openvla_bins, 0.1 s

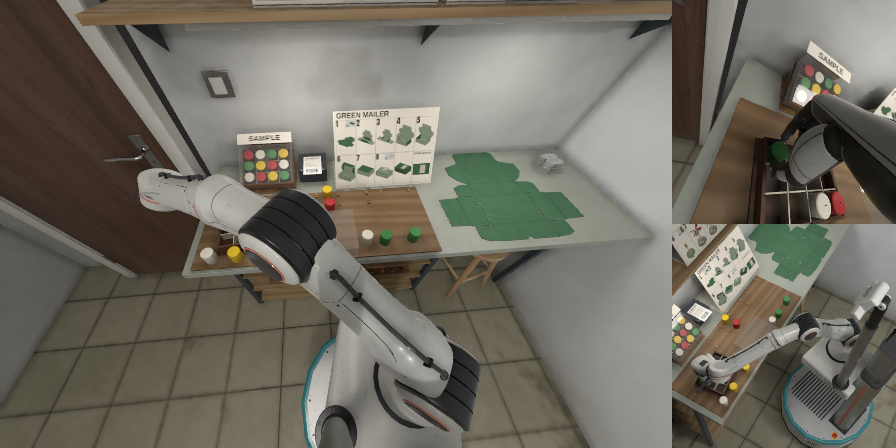R -393 -37 803, 0 59 81, 20 -79 58, 28, tips 21 33 176, 21 101 178, 9 63 103, -14 57 92, -30 56 84. Camera 697, 0 -59 -81

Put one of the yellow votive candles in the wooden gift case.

130 122 122 128 128 128 55 128 125 128 128 130 128 128 127 129 128 128 128 128 128 128
